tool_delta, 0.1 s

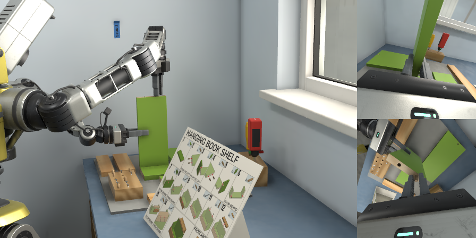R -84 308 1830, -1 100 0, 45 1 89, 14. L -138 453 1818, 98 1 22, 22 0 -98, 18. Base. Camera 613, -1 22 98, 100 3 0

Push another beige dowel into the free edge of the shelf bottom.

R501500499500500500507 L497500500500499499482
